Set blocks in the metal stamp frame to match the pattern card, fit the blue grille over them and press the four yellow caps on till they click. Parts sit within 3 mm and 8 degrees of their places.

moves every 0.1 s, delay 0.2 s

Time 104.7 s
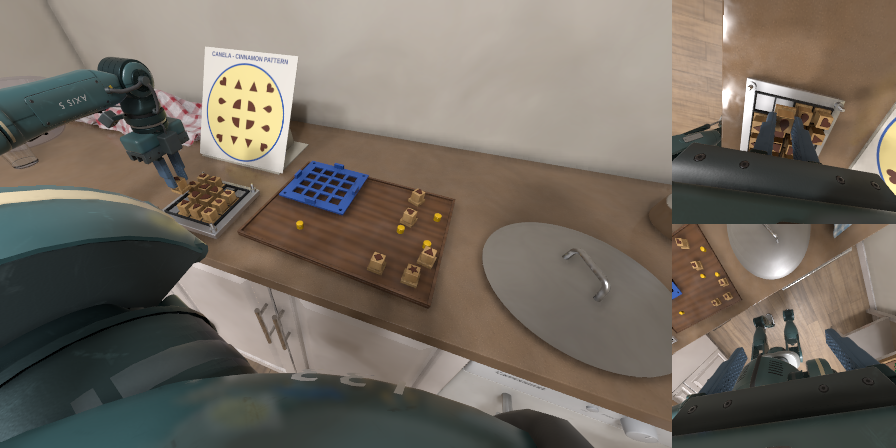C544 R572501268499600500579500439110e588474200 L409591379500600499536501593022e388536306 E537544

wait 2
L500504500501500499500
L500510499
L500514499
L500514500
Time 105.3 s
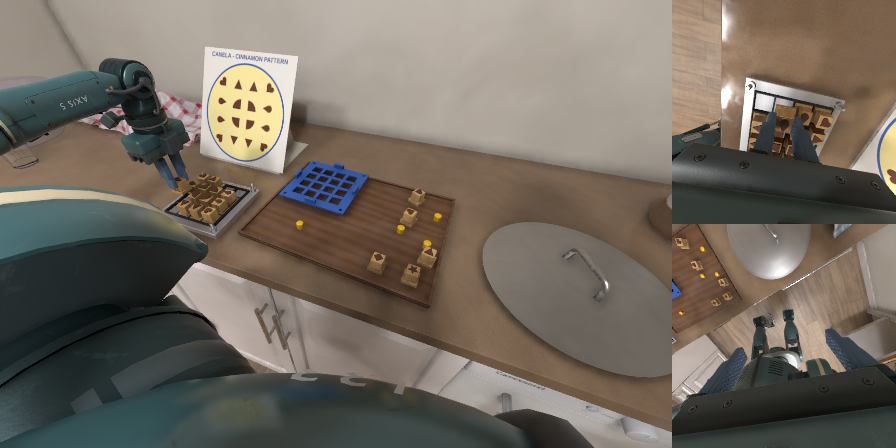C544 R572501268499600500579500439110e588474200 L410592379500600500536500593022e388536306 E537544

L500512500
L500510500
L500507500
L500505500
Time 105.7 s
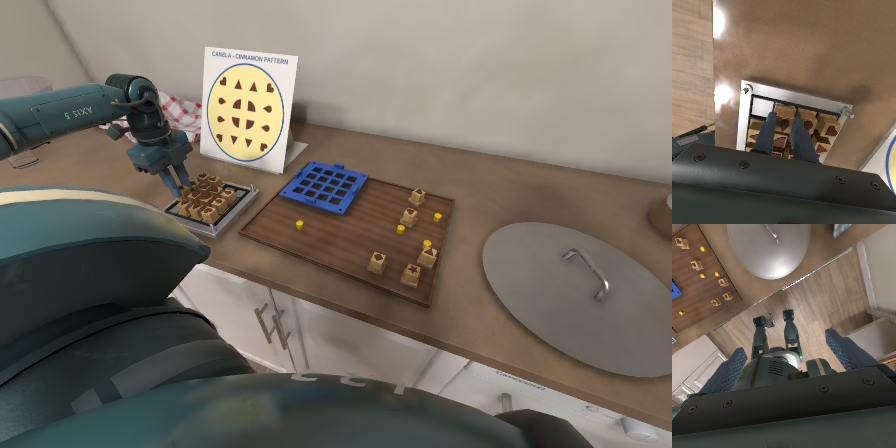C544 R572501268499600500579500439110e588474200 L409598378501600500536500593022e388536306 E537544

hold
hold
hold
L500503500500500500510
L500503500500500500503
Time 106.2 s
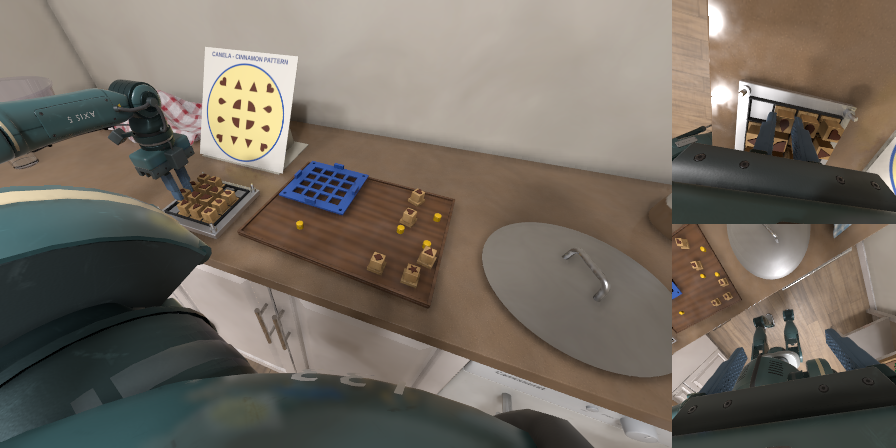C544 R572501268499600500579500439110e588474200 L409599379501600500536499593022e388536306 E537544

L501494500
L502478501
L515472498500501500500
L537479495500503500500
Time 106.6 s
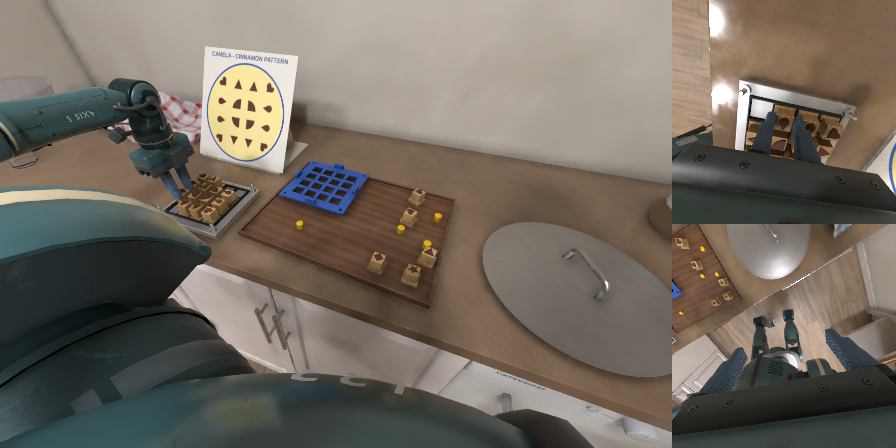C544 R572501268499600500579500439110e588474200 L410598378501600500536500593025e388536306 E537544

L555490494500504500510
L562497493500504500500
L563501492499504500500
L563502492499504500500
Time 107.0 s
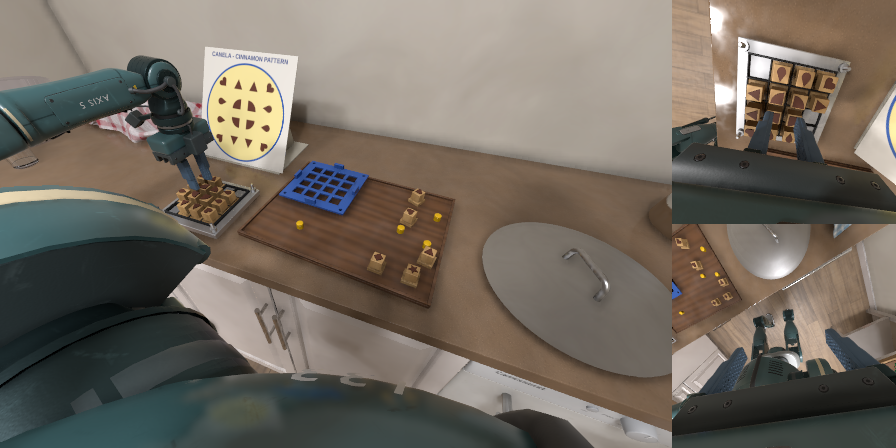C544 R572501268500600500579500439110e588474200 L427590376501600501540499592034e390536309 E537544

L564502492500504500500
L564501492500504500500
L564501492500505499500
L564501492500505499500e534508531
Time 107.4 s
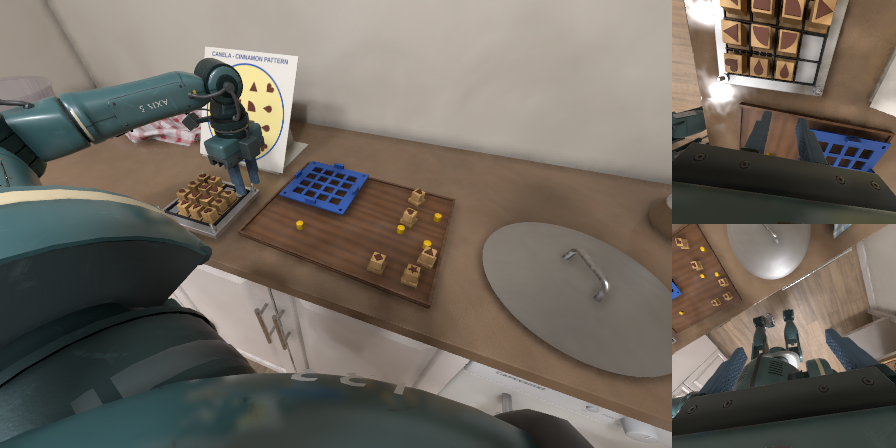C544 R572501268500600500579500439110e588474200 L455591372500600500545500589035e398540320 E537544

L563501492500504500500e538505530
L563501492500504500500
L563502492500504500500
L564502493500504499500
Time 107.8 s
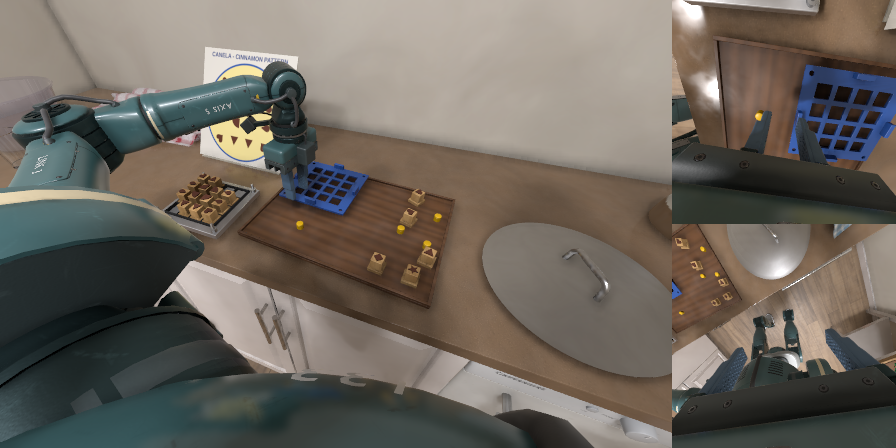C544 R572501268500600500579500439110e588474200 L482591369500600500551500586035e413544333 E537544

L564502493500504499500
L563501492500504500500
L563501492501505500500
L563501492501505499500
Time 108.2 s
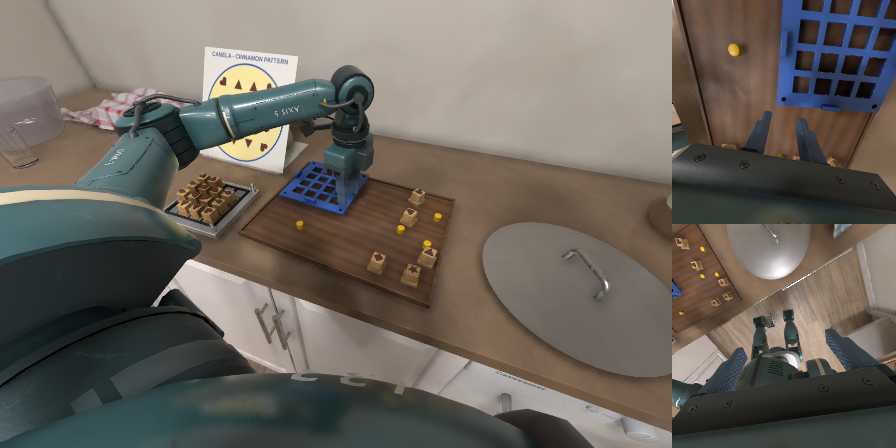C544 R572501268500600500579500439110e588474200 L510592365500600500556500583035e435547343 E537544

L556503493
L544507495500502500500
L529508497500502500500
L516507499
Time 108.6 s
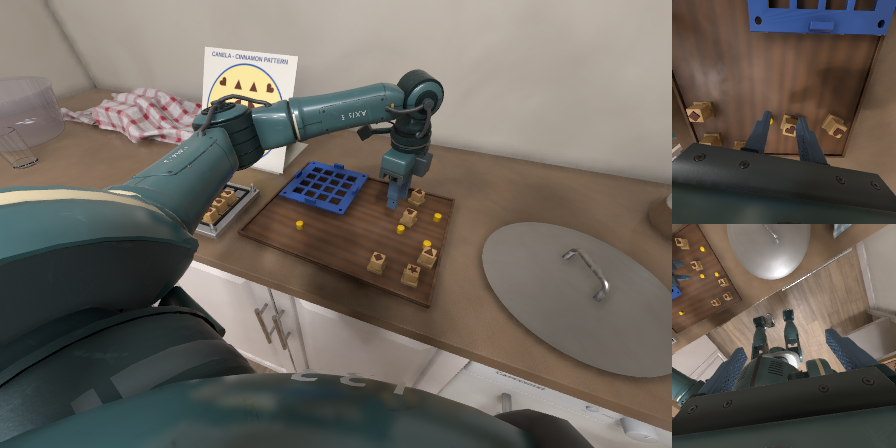C544 R572501268500600500579500439110e588474200 L535593361500600500561500579035e460548346 E537544

L506505500
hold
L500501500
hold
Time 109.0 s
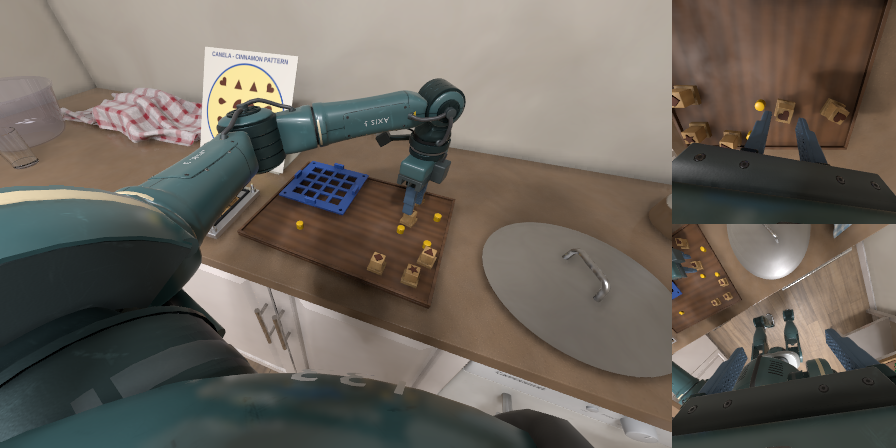C544 R572501268500600500579500439110e588474200 L542595361500600500562500579035e468549345 E537544

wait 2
L499506500500501500500
L499513501
L500515501500501500500
L500513501
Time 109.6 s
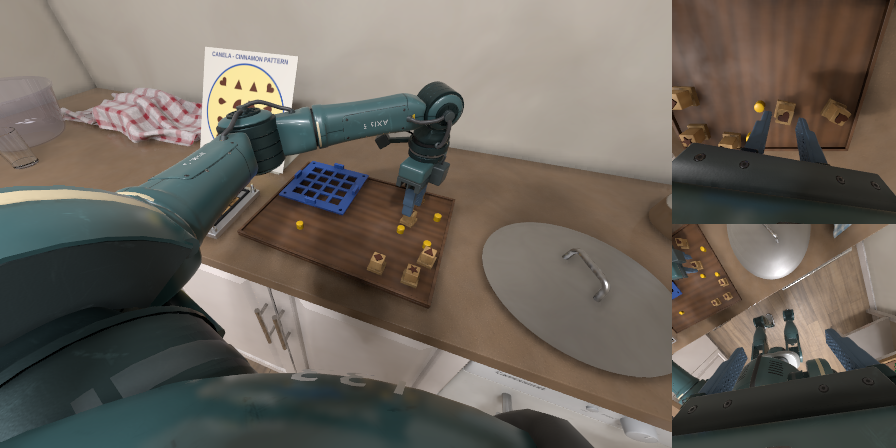C544 R572501268499600500579500439110e588474200 L542597361500600500563500578035e468549345 E537544

L500509500
L500505500501500500478
hold
L500500500500500500500
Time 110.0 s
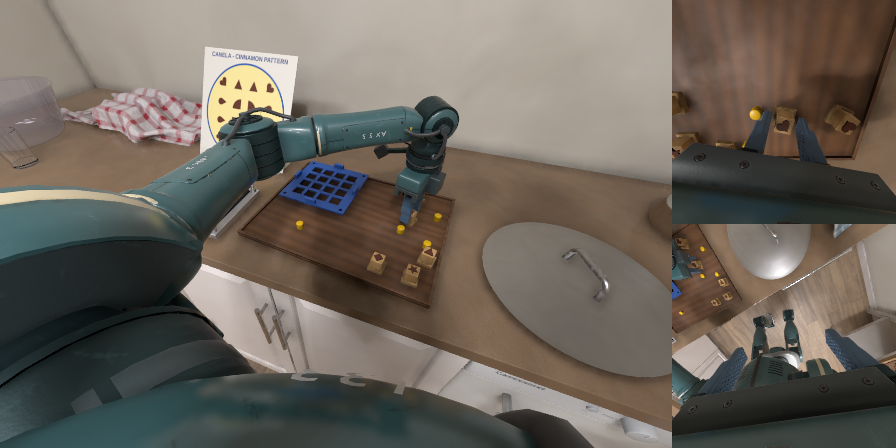C544 R572501268499600500579500439110e588474200 L542602361500600500563500578035e468552345 E537544

hold
L500498500
L500486500
L497473500
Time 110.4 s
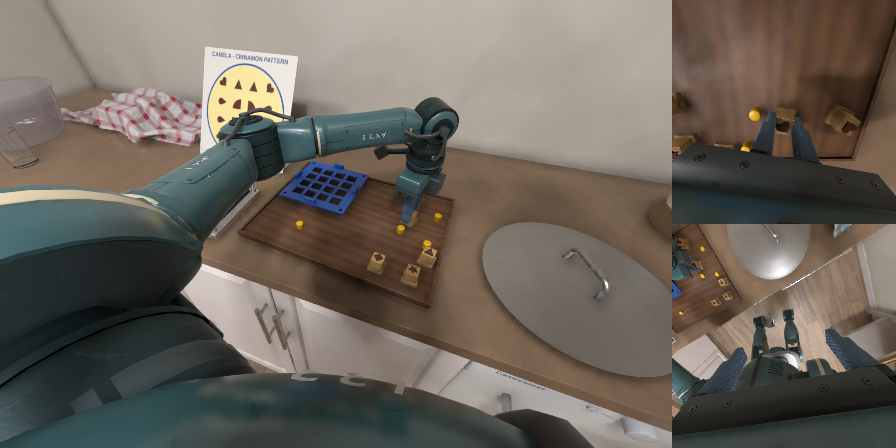C544 R572501268499600500579500439110e588474200 L542602361500600501563500578022e468552345 E537544

L484466501500499500500
L468467502500498500500
L453479503499496500500
L443493503499496500500
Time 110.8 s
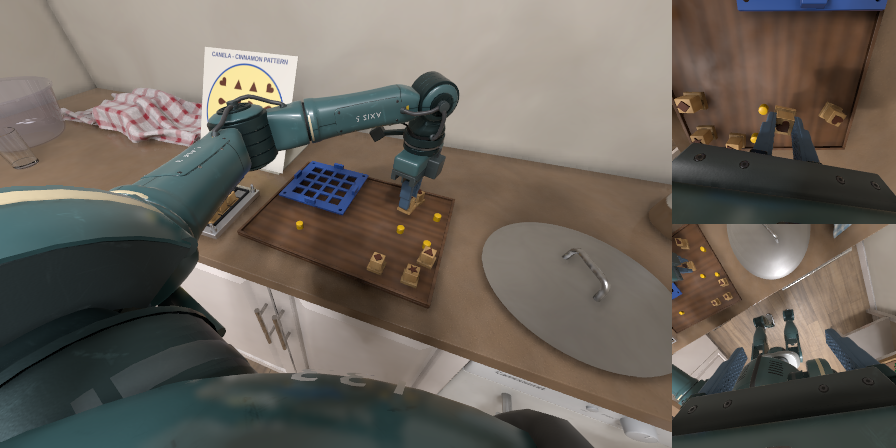C544 R572501268499600500579500439110e588474200 L537591361500600501562499578022e465548346 E537544

L440501503499496500500
L439501503500496501500
L439501503500496501500
L439501504499496500500
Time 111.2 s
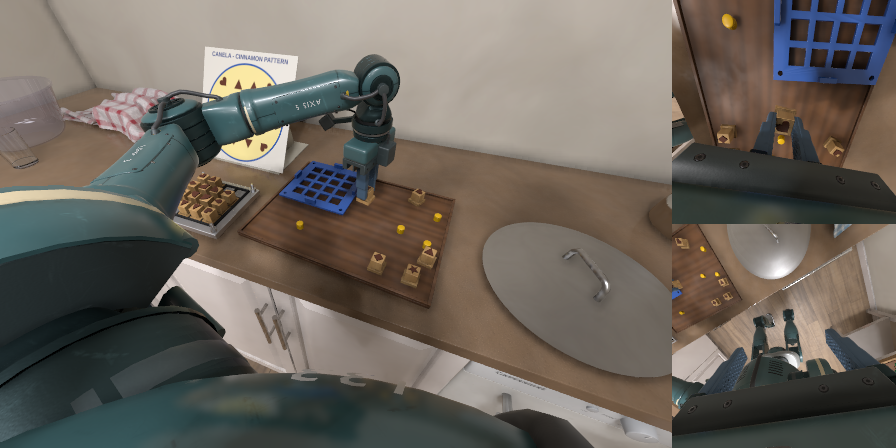C544 R572501268499600500579500439110e588474200 L513587363501600501558499582022e443546345 E537544

L440501504499496500500
L440501504500496501500
L440500504500496501500
L440500503499496500500
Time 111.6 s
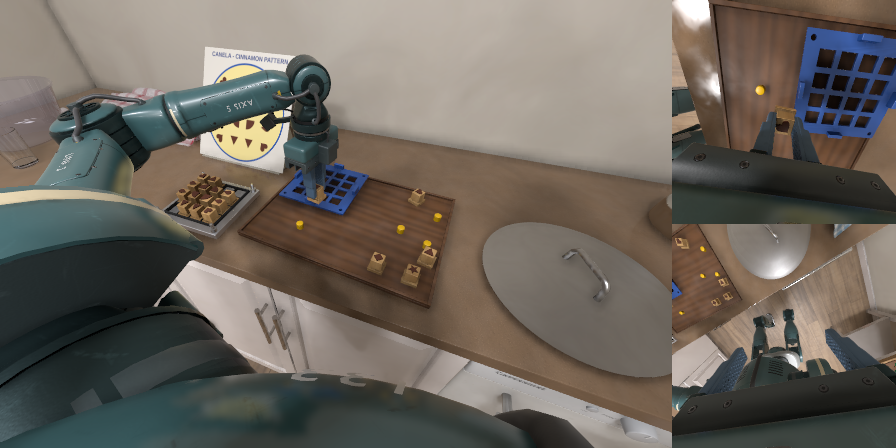C544 R572501268499600500579500439110e588474200 L486588365501600501553499585022e420545337 E537544

L440500503500496500500
L440500504500496501500
L440500504500496501500
L440500504500495500500
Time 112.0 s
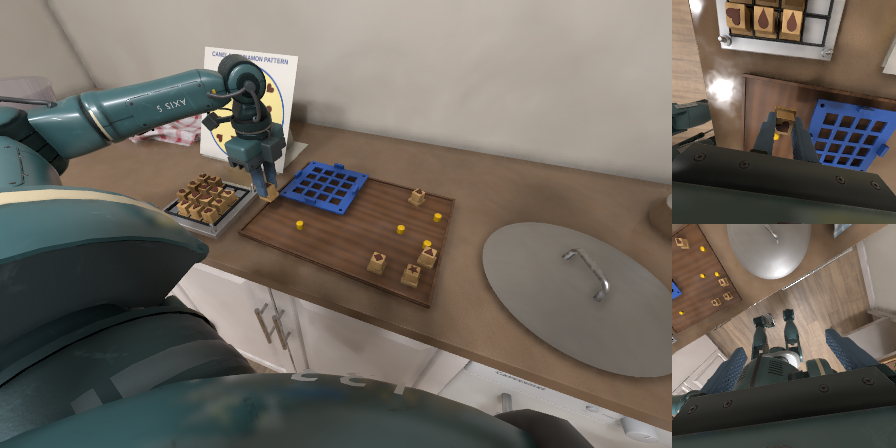C544 R572501268499600500579500439110e588474200 L460588367501600501547499588022e401541324 E537544

L439500504500495500500e478494468
L440500504500496500500
L440501504500496501500
L441501503500496501500
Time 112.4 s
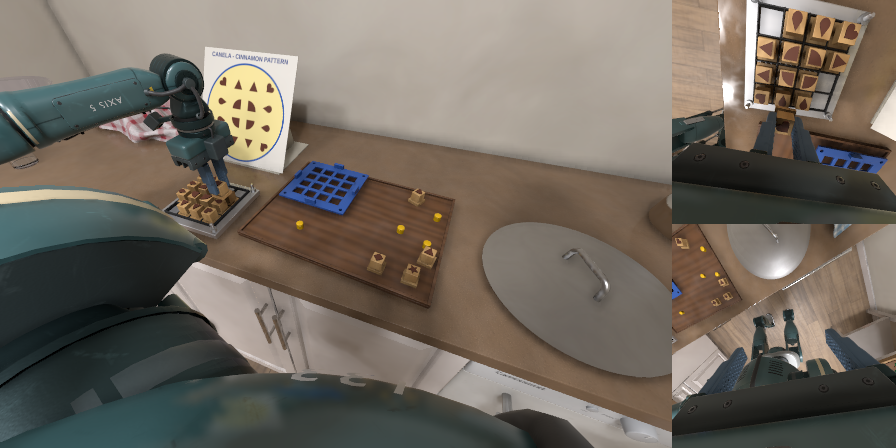C544 R572501268499600500579500439110e588474200 L434588369501600501541499591022e390536309 E537544

L451502502500497500500
L464504502500498500500
L478504502500499501500
L489503501
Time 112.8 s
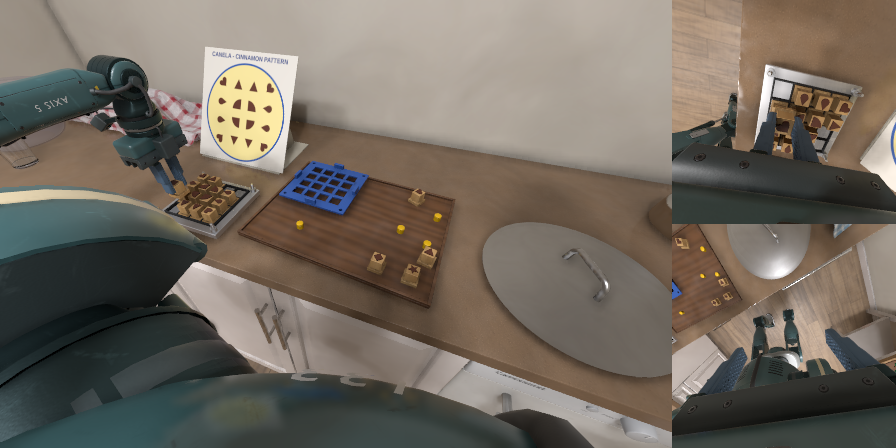C544 R572501268499600500579500439110e588474200 L411589370501600500537499593022e385534300 E537544

L496503500
L499504500
hold
hold
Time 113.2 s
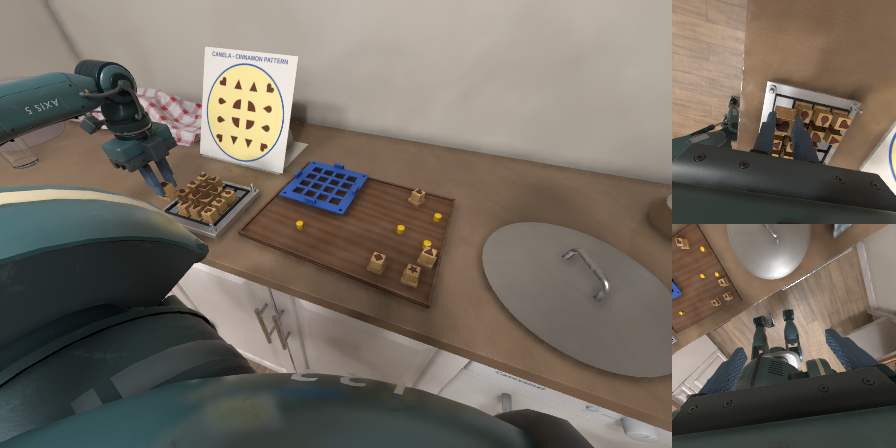C544 R572501268499600500579500439110e588474200 L407590371500600500536500593022e385534298 E537544

hold
L500508500
L499516500500500501500
L499518500
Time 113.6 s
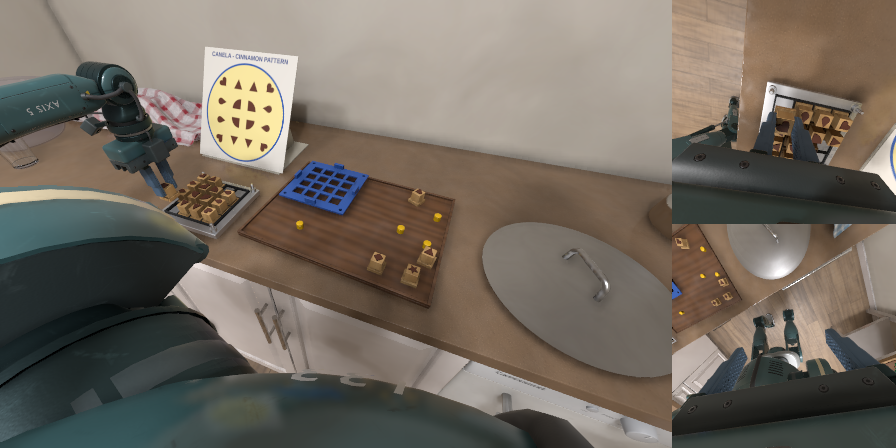C544 R572501268499600500579500439110e588474200 L407591371500600500536500593022e385534298 E537544

L499516500
L499513500e500504501
L500509500
L500507500
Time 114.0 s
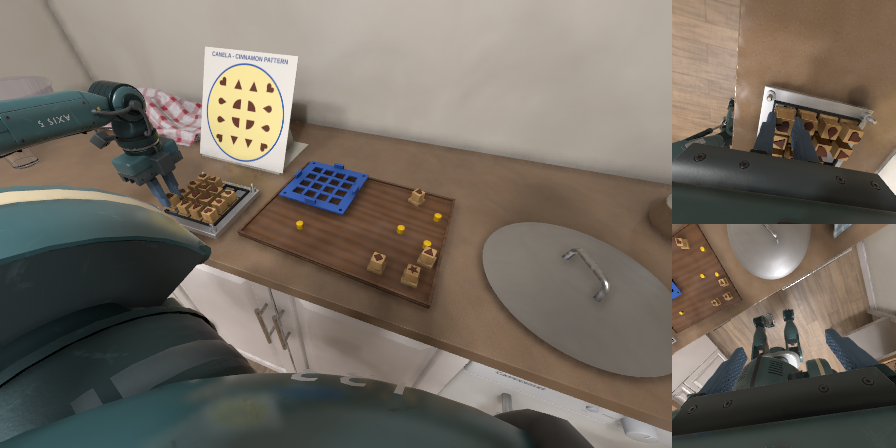C544 R572501268499600500579500439110e588474200 L406599371499600500536500593022e385534299 E537544

L500506500
hold
hold
hold
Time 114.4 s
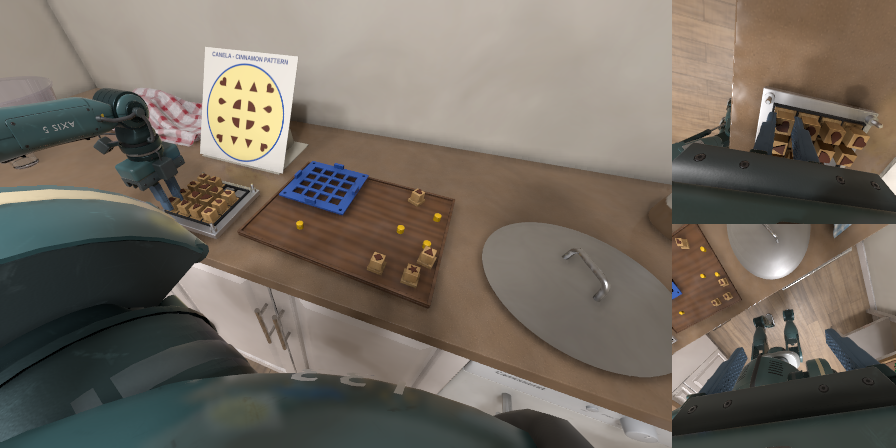C544 R572501268499600500579500439110e588474201 L406601371499600501536500593022e385535299 E537544

L500503500499500500510
L500503500499500500503
L500495500
L501479500
L514473496
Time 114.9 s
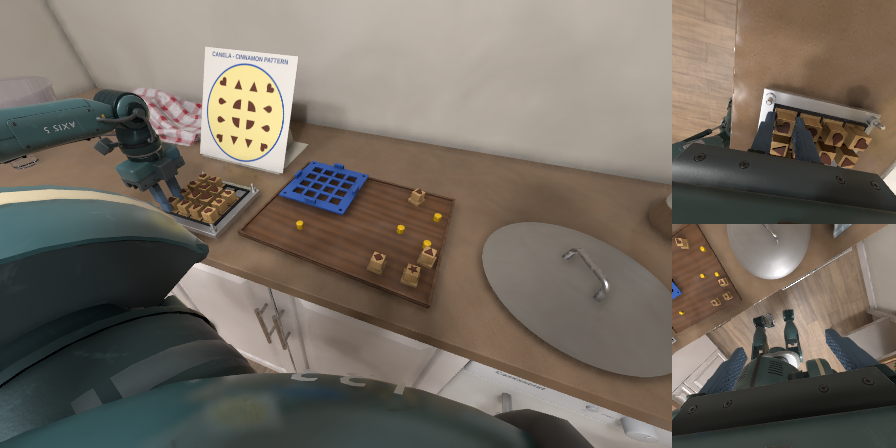C544 R572501268499600500579500439110e588474200 L406601371500600500536500593025e385535299 E537544

L536478491500501500500
L552488487500502500510
L559496485500503500500
L561501484500503500500e508508519
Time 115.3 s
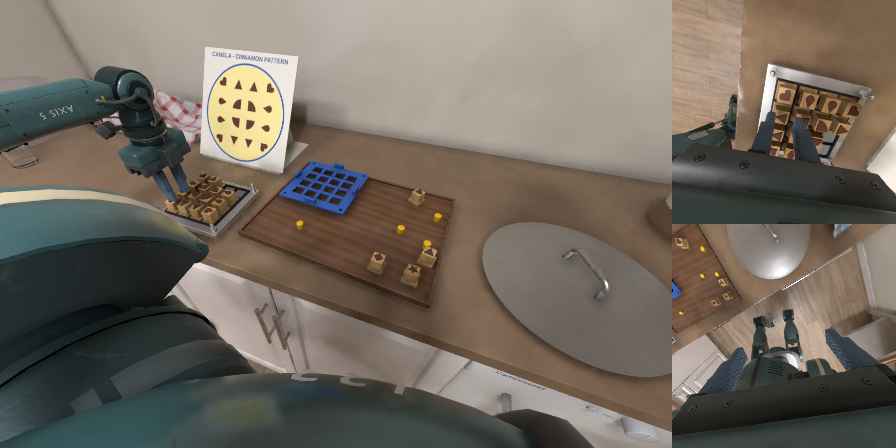C544 R572501268500600500579500439110e588474200 L416591368499600500537500593025e385534299 E537544

L561502483500503500500
L561501484500503499500
L560501484499502499500
L560501484499502499500
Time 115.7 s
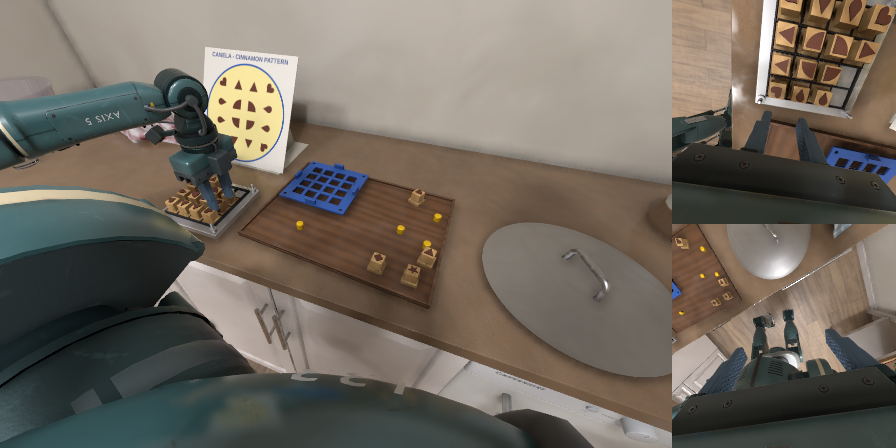C544 R572501268500600500579500439110e588474200 L443592361499600501541500591035e388536306 E537544

L561501484500503499500
L561501484500503500500
L561501484500503500500
L561501484499503499500
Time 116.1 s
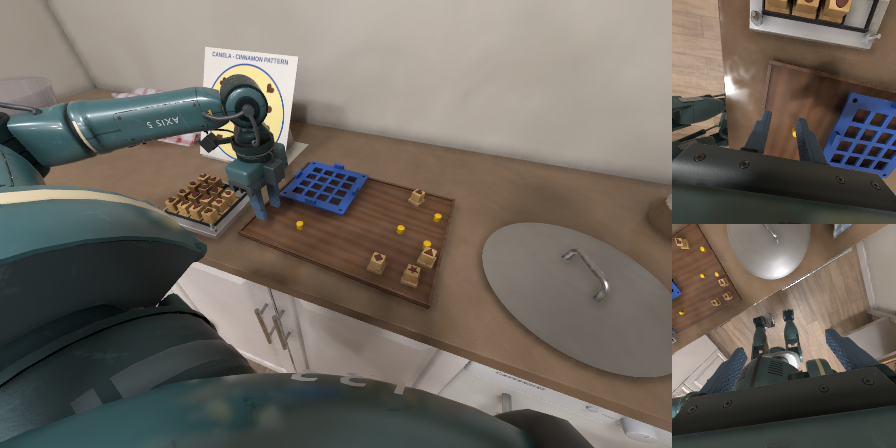C544 R572501268500600500579500439110e588474200 L469592353499600501545500589035e398540321 E537544

L560501484499503499500
L560501484500502500500e554508530
L561501484500502500500e558504526
L560501484500503499500
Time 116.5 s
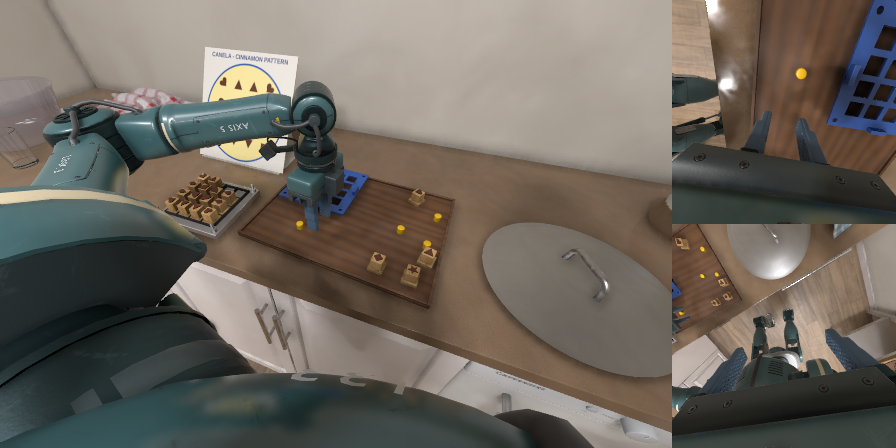C544 R572501268500600500579500439110e588474200 L495592346499600500548501588035e418546336 E537544

L560501484500503499500
L560501485501503499500
L561501484501503499500
L554503486500502499500
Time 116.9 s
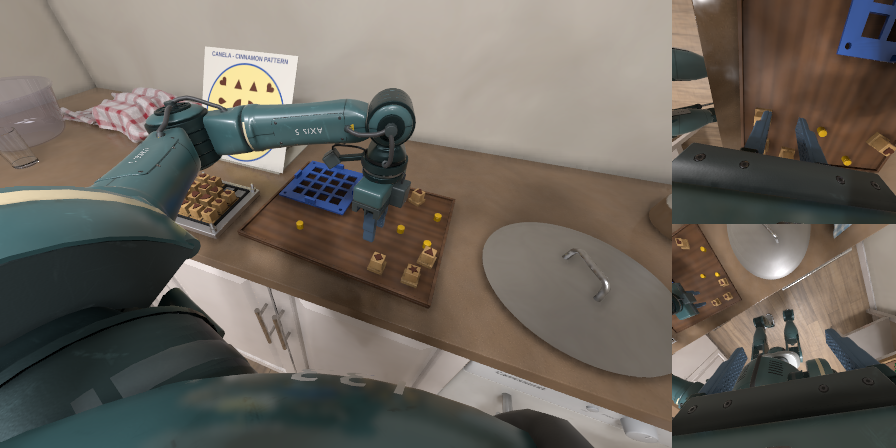C544 R572500268500600500579500439110e588474200 L521592339499600500552500586035e444548345 E537544

L542506489
L528508493500501499500
L515507496
L506505499
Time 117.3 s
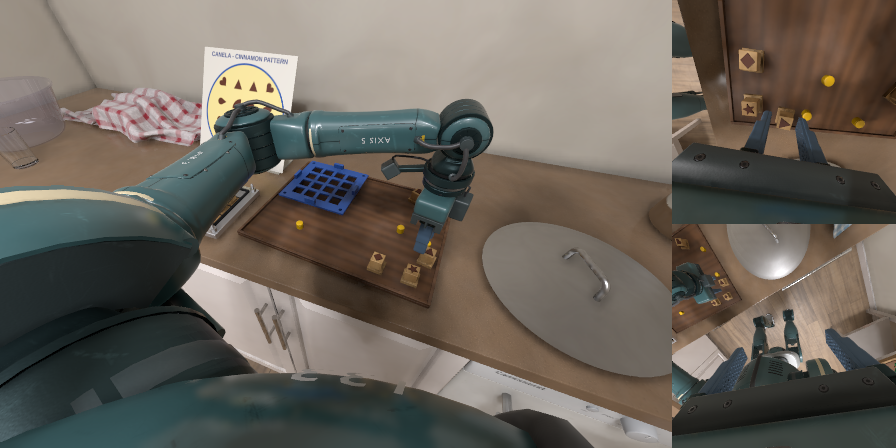C544 R572501268500600500579500439110e588474200 L542594333500600500554500584035e467549346 E537544

L501503500
hold
hold
hold
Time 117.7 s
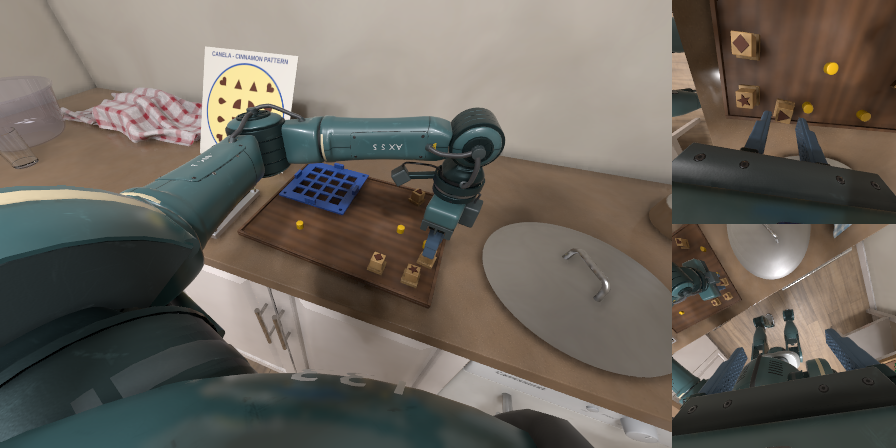C544 R572501268500600500579500439110e588474200 L545596332500600500554500584035e471550345 E537544

L499506501
L499512501500501501500
L499514500
L500512500500500500500
L500508500
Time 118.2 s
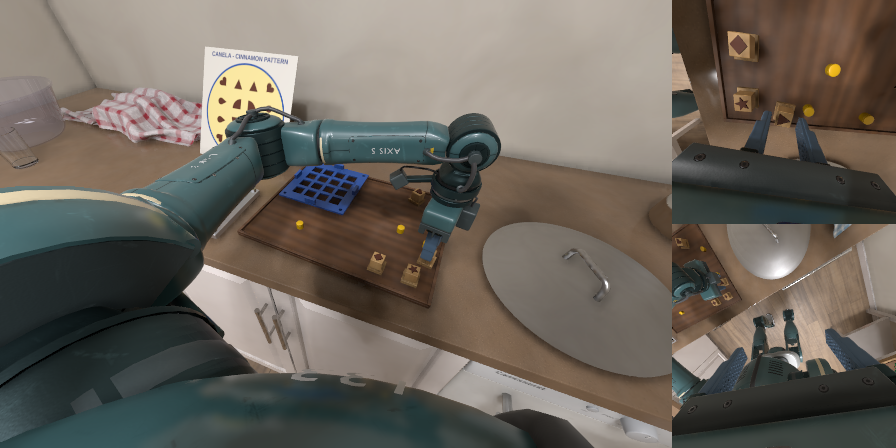C544 R572501268499600500579500439110e588474200 L545599333500600500555500584035e471551345 E537544

L500504500500500500478
hold
hold
hold
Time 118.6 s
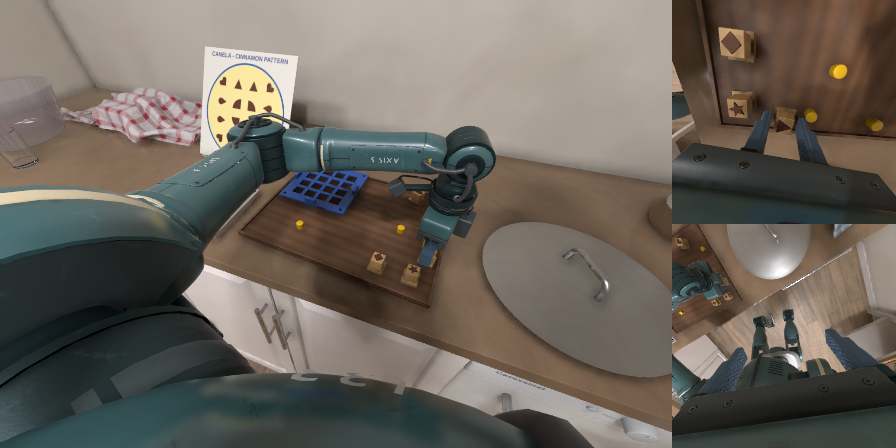C544 R572501268499600500579500439110e588474200 L545602333500600500555500584034e471553344 E537544

hold
hold
L500498500
L500486500
L497472502
